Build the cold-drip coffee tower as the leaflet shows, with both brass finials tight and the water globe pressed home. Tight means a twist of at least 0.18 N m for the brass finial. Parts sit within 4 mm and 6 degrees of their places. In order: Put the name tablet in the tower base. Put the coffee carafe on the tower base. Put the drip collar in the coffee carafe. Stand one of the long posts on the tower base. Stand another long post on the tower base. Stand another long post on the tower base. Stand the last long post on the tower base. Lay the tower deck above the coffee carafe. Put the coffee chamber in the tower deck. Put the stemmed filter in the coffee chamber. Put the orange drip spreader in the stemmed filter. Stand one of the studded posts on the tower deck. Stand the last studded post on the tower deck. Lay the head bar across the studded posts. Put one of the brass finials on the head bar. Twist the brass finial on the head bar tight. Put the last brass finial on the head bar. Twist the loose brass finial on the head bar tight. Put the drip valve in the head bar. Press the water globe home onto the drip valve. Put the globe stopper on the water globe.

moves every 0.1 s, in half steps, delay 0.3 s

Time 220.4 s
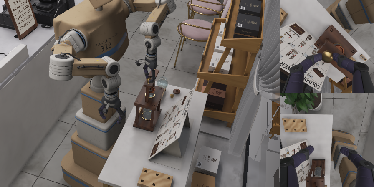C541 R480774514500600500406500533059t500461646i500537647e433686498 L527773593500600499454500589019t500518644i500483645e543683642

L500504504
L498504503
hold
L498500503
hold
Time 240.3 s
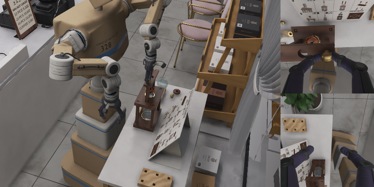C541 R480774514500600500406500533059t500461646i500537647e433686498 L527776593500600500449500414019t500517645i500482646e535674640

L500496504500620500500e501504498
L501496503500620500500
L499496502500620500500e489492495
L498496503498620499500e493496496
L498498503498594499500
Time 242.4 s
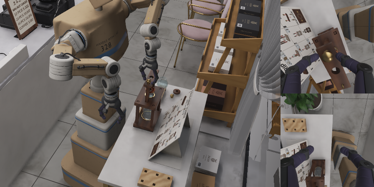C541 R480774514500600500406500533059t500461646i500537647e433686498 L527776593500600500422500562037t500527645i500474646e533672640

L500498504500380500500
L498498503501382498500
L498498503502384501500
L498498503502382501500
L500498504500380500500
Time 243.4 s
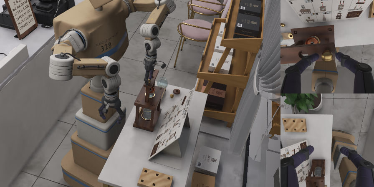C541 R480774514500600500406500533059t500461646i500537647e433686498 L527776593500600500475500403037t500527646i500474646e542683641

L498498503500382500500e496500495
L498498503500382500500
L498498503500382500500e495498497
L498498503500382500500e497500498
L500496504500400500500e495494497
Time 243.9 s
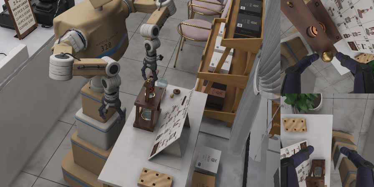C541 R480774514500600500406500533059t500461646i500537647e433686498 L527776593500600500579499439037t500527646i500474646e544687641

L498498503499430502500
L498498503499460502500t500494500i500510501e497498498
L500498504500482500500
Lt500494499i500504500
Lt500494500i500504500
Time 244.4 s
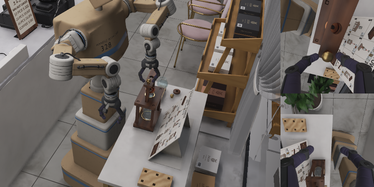C541 R480774514500600500406500533059t500461646i500537647e433686498 L527776593500600499600500508037t500527646i500474646e544686641

Lt500492498i500511496
Lt500484493i500525489
Lt500477488i500536480
Lt500480490i500531484
L498496503500514500500t500481492i500530486
L498496503500536500500t500480491i500531484
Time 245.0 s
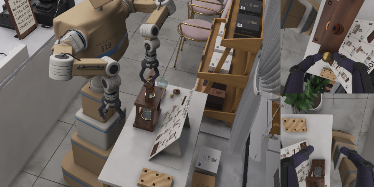C541 R480774514500600500406500533059t500461646i500537647e433686498 L527776593500600500599500512020t500519646i500482646e543686641

L498496503500564500500t500479491i500532484
L498496503500594500500
L500496504500614500500
L500496504498620499500
L500496504500620500500e483474497
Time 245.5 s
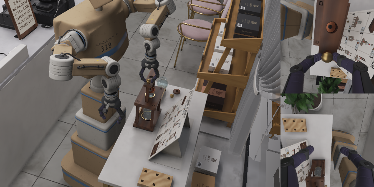C541 R480774514500600500406500533059t500461646i500537647e433686498 L527776593500600500598500480019t500518645i500482646e543685641

L500496504500620500500
L499496502500622500500t500480491i500531485
L498498503497620501500
L500498504497596501500
L500496504500550500500
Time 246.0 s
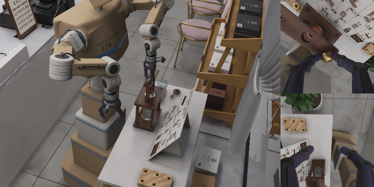C541 R480774514500600500406500533059t500461646i500537647e433686498 L527776593500600500520500402019t500518645i500483646e538678640

hold
hold
hold
L501496503497516501500
L501496503497532501500e489492498
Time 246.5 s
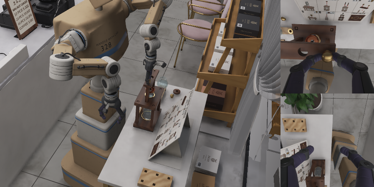C541 R480774514500600500406500533059t500461646i500537647e433686498 L527776593500600501477500403019t500518645i500483646e536676640

L501496503498538499500
L498496503500538500500e495500497
L498496503500538500500e506508499
L501496503500540500500
L501496503500538500500
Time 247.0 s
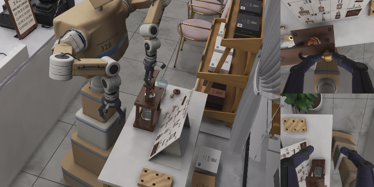C541 R480774514500600500406500533059t500461646i500537647e433686498 L527776593500600500454500411019t500518645i500483646e535674640

L498496503500538500500
L498496503498538499500e501502498
L500496504498540499500
L500496504500540500500e503504499
L498496503500538500500
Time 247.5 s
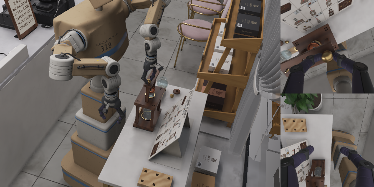C541 R480774514500600500406500533059t500461646i500537647e433686498 L527776593500600500429500430019t500518645i500483646e535674640

L499496502499530502500
L498498503500498500500
hold
hold
hold
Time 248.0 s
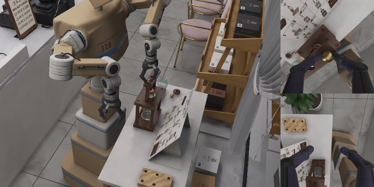C541 R480774514500600500406500533059t500461646i500537647e433686498 L527776593500600500412500453019t500518645i500483646e535674640

hold
L500496504500508500500
L500496504500514500500
L498498503500518500500
L498498503500518500500
hold
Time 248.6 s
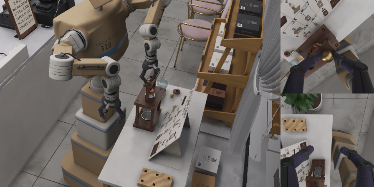C541 R480774514500600500406500533059t500461646i500537647e433686498 L527776593500600500414500449019t500518645i500483646e535674640

hold
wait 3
L501498503
hold
hold
hold
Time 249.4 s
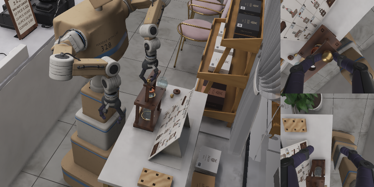C541 R480774514500600500406500533059t500461646i500537647e433686498 L527776593500600501409500458019t500518645i500483646e535674640

Lt500490496i500516494
Lt500501500i500501500
Lt500502500i500498500
Lt500504500i500496500
Lt500503500i500496500
hold
Li500497500
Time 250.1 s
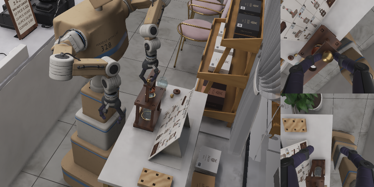C541 R480774514500600500406500533059t500461646i500537647e433686498 L527776593500600501409500458024t500521646i500481647e535674640

Lt500501500
L500486504t500505500i500495500
L500464504
L510444511500488500500t500505500i500495500
L527440521500470500500
L547460531500452500500
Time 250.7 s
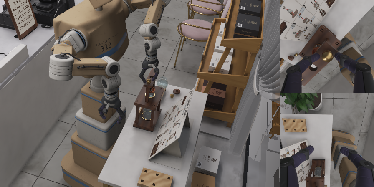C541 R480774514500600500406500533059t500461646i500537647e433686498 L527774593500600500409500459035t500526646i500475647e534673640

L563496539500438500500
L570530543502430501500
L571550544500426500500
L567558544500428500500
L564558544500428500500
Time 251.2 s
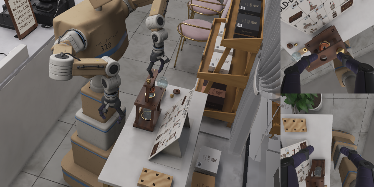C541 R480774514500600500406500533059t500461646i500537647e433686498 L540768600500600500435500424042t500530646i500471647e542671650

L564560549501428498500
L560560551499428497500
L553560554498428499500
L549560558498426499500e539560543
L544560562501428498500e535562545
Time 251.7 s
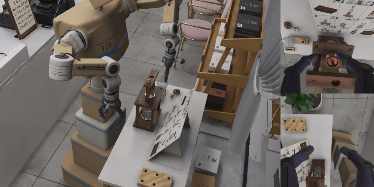C541 R480774514500600500406500533059t500461646i500537647e433686498 L555782610499600501488501401043t500530646i500471647e552681657

L540560565501428498500e530560547
L533560568500428500500e525554551
L530558570500428500500e520548552
L525558574501428498500e515546552
L518560577501430498500
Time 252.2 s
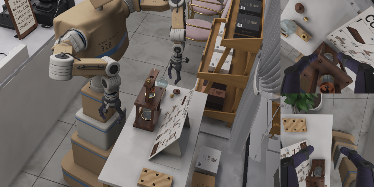C541 R480774514500600500406500533059t500461646i500537647e433686498 L567799625499600500551500414043t500530646i500471647e562696669

L516562580498428499500
L515562582498428499500e504564573
L512568580500430500500
L510580579501432498500
L510592567501442498500
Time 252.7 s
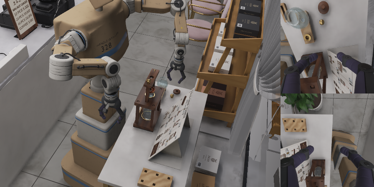C541 R480774514500600500406500533059t500461646i500537647e433686498 L573815644499600500593500462043t500530646i500471647e566708684

L508602555500452500500
L505602538498466499500
L502600523499480497500
L500588512499490497500
L499564502
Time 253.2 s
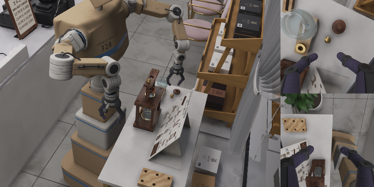C541 R480774514500600500406500533059t500461646i500537647e433686498 L576838661499600500599501514043t500530646i500471647e564726696

L497538498
L497514498
hold
hold
hold
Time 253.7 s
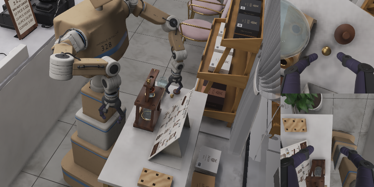C541 R480774514500600500406500533059t500461646i500537647e433686498 L576856663500600500598500521043t500530646i500471647e559741691

hold
hold
L498496499
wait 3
L497516501
L497534501500498500500t500496500i500504500
L494536501t500492498i500512497
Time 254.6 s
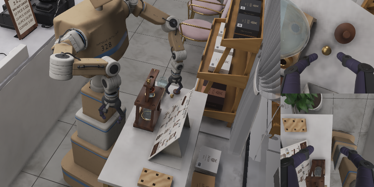C541 R480774514500600500406500533059t500461646i500537647e433686498 L576856663500600500598500520043t500530646i500471647e559741691

L497524501t500496500i500504500
L499512502t500490498i500515496
Lt500502501i500497501
L499498502i500496501
Lt500498500i500504500
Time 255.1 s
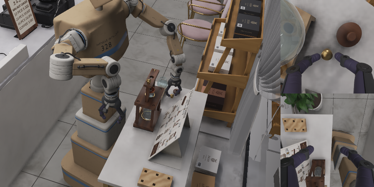C541 R480774514500600500406500533059t500461646i500537647e433686498 L576863663499600500598501521029t500524645i500478645e556746687

Lt500482494i500525491
Lt500471487i500540479
Lt500499500i500502500
Lt500487496i500519493
Lt500476489i500534481
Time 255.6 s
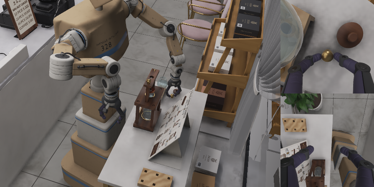C541 R480774514500600500406500533059t500461646i500537647e433686498 L576864663500600500598500521021t500520645i500483645e555747686

Lt500470485i500541474
Lt500470484i500541473
hold
hold
L498474499
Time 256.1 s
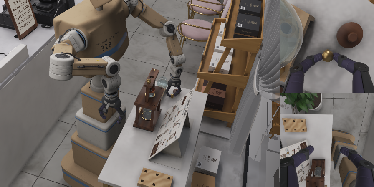C541 R480774514500600500406500533059t500461646i500537647e433686498 L576864663500600500598500521019t500519645i500484645e555747686

L500446500
L502416501
L499398502
L497382498499498502500
L493380496501494503500
L487382490501486503500
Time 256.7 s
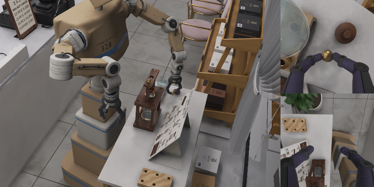C541 R481774514500600500406500533059t500461646i500537647e433686498 L576852663500600500598500521019t500518645i500483645e561736694

L480382483502476501500
L473384476502466501500
L465390469501458503500
L459394460501448503500
L454398453501440503500e510444464
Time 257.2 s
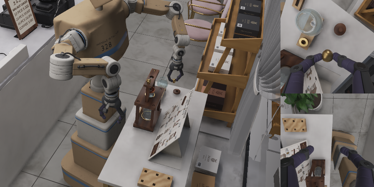C541 R481774514500600500406500533059t500461646i500537647e433686498 L574825661501600499595500531019t500518645i500483645e563722703

L450406448502434501500e510430450
L445410445501428503500e504416437
L442414445501426503500e495410431
L444416446501428503500e489416434
L444418446501428503500e482424435
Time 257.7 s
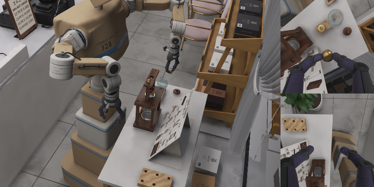C541 R481774514500600500406500533059t500461646i500537647e433686498 L564799650501600499571500570019t500518645i500483645e565707699

L444418446501426503500e477428439
L444422446501426503500e473440441
L442426445501428503500e469442443
L446438447501432503500e466446444
L452456452499438502500e471462449
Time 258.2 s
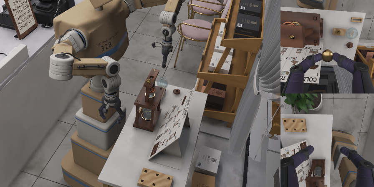C541 R480774514500600500406500533059t500461646i500537647e433686498 L549776634501600499507501600019t500518645i500483645e561683681

L464486466499454502500
L480510483499472502500
L491514495
hold
L498498503
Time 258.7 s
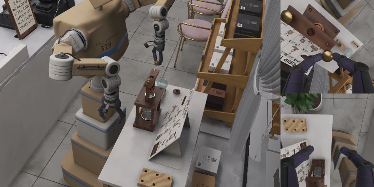C541 R480774514500600500406500533059t500461646i500537647e433686498 L538766623501600500459500591019t500518645i500483645e555675670

L498496503500500500500
hold
L498500503
L500508504
L499518506
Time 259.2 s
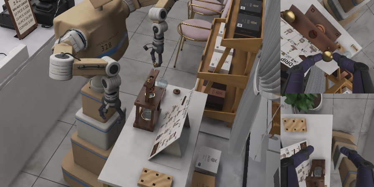C541 R480774514500600500406500533059t500461646i500537647e433686498 L537768622500600500454500589019t500518645i500483645e555677669

L499522506499500502500
L499520506
L499510506
L499502506
hold
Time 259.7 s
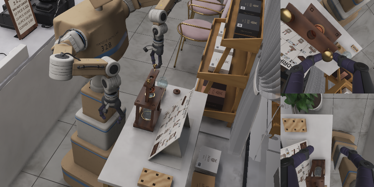C541 R480774514500600500406500533059t500461646i500537647e433686498 L537771622500600500454500589019t500518645i500483645e556679668

hold
hold
hold
L500498504
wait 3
L500498504
L500500504
L500502504497500501500
L498502503
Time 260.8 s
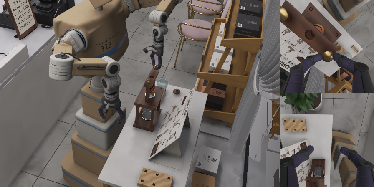C541 R480774514500600500406500533059t500461646i500537647e433686498 L537773622499600500454500589019t500518645i500483645e557680668

L498504503
L498504503
L501504503
L501504503
L498504503
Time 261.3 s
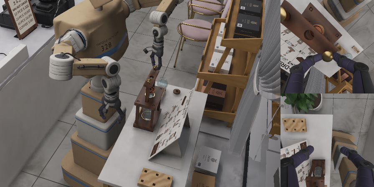C541 R480774514500600500406500533059t500461646i500537647e433686498 L537774623499600499454501589019t500518645i500483645e558681669

L498504503
L498504503
hold
L498498503
hold
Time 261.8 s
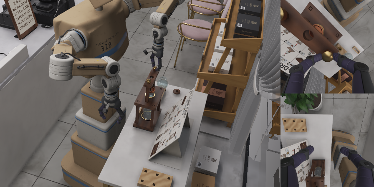C541 R480774514500600500406500533059t500461646i500537647e433686498 L537776623499600498454501589019t500518644i500483645e558683668

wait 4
L498498503500504500500
L498498503501524498500
L496498502502548497500
L496498502502580497500
L496498502501604498500
L498498503500616500500e493488496
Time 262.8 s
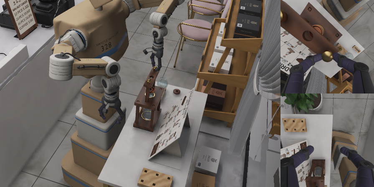C541 R480774514500600500406500533059t500461646i500537647e433686498 L537776623499600499460501592019t500518644i500483645e558683668

L498500503500618500500
L498498503500620500500
L498498503500620500500e493490496
L500500504500620500500
L500498504500618500500
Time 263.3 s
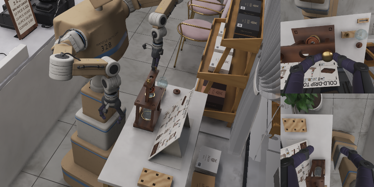C541 R480774514500600500406500533059t500461646i500537647e433686498 L537776622500600500545500589019t500518644i500483645e556680666

L500498504500618500500e491490495
L498500503500618500500
L500498504500618500500
L500498504498620499500e493490496
L500500504498618499500
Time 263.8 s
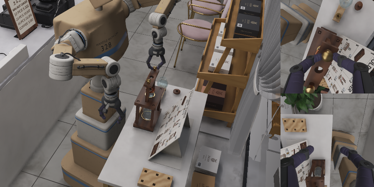C541 R480774514500600500406500533059t500461646i500537647e433686498 L537776622500600500600500504019t500518644i500483645e555677666

L500498504498620499500
L500498504500618500500e491490495
L500500504500620500500
L500498504498620499500
L500498504498618499500e490490496
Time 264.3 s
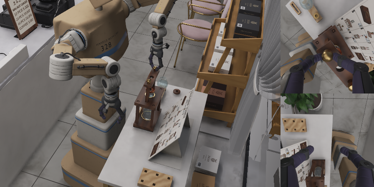C541 R480774514500600500406500533059t500461646i500537647e433686498 L537776623500600500553500415019t500518644i500483645e553675665

L501500503500618500500
L499498502500620500500
L499498502499620502500e491490495
L499500502499618502500
L501498503500618500500
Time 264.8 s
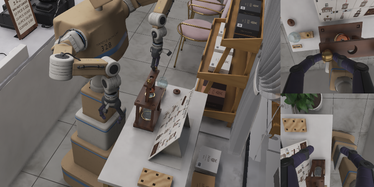C541 R480774514500600500406500533059t500461646i500537647e433686498 L537776623500600500443501418019t500518644i500483645e550671664

L498498503498618499500
L498500503500618500500t500472486i500542473e490490494
L499498502499612502500
L499498502500572500500
L499498502500528500500
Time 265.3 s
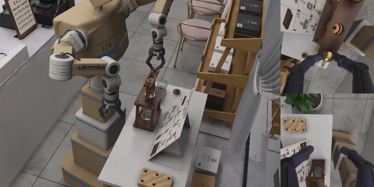C541 R480774514500600500406500533059t500461646i500537647e433686498 L537776623500600500400500498019t500518644i500483645e549669663

hold
hold
L498500503t500478490i500534481
Lt500492497i500513495
Lt500501500i500499500
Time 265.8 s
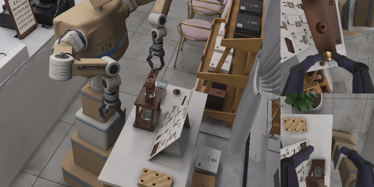C541 R480774514500600500406500533059t500461646i500537647e433686498 L537776622500600500413500549019t500518645i500483645e547667662

Lt500503500i500497500
Lt500505500i500495500
Lt500507501i500493501
L500498504i500493501
Lt500502501
L500498504500492500500
L498498503500454500500i500499500
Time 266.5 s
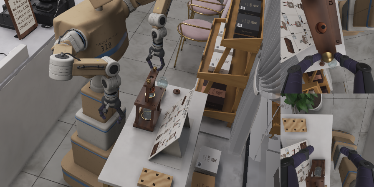C541 R480774514500600500406500533059t500461646i500537647e433686498 L537776622500600500413500549030t500524645i500478646e547668662

L499496502500410500500e508508503
L499496502500384500500t500501500
L500498504500380500500
L498498503498378499500e510510504
L498498503500378500500
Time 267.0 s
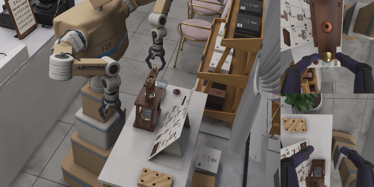C541 R480774514500600500406500533059t500461646i500537647e433686498 L537776623500600500402500520036t500526646i500474646e548668663

L498496503500380500500
L498498503500380500500
L498498503501380498500e507510500
L498498503501380498500
L499498502500378500500
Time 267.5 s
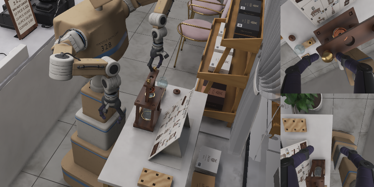C541 R480774514500600500406500533059t500461646i500537647e433686498 L537776623500600500436500423037t500527646i500474646e551671664

L498498503500380500500e508512503
L500498504500380500500
L498498503500380500500
L499498502500378500500e507512500
L499498502500378500500
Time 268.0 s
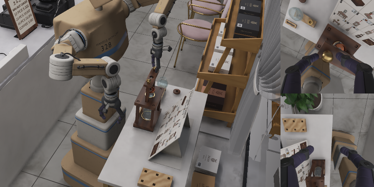C541 R480774514500600500406500533059t500461646i500537647e433686498 L537776623500600500546500411037t500527646i500474646e553675665

L498498503500382500500
L498498503500380500500e504512500
L501498503500380500500
L501498503500378500500
L499498502500378500500
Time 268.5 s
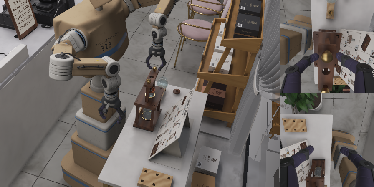C541 R480774514500600500406500533059t500461646i500537647e433686498 L537776622500600500600500497037t500527646i500474646e555678666

L498498503500378500500e506510499
L498498503500380500500
L498498503500382500500
L501498503500380500500e506512501
L501498503500384500500
